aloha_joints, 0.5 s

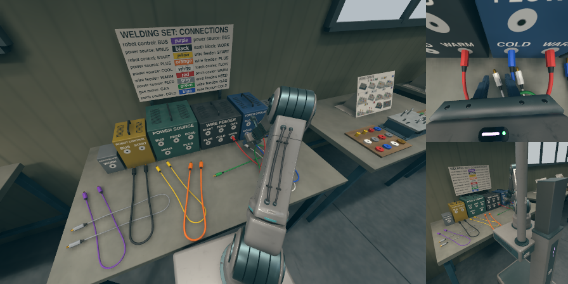R joints 37 40 4 99 46 24 -83, 613 -276 43, 50 8 -86, 15 -99 0, 35. Torso joints 513. Base. Camera 3 126 680, 71 -21 -67, -29 -96 0
[0.640, 0.706, 0.075, 1.735, 0.811, 0.421, -1.445, 0.32, 0.513, 0.000, 0.000, 0.000]

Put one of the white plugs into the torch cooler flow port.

[0.668, 0.751, 0.110, 1.732, 0.830, 0.380, -1.487, 0.32, 0.512, 0.000, 0.000, 0.000]
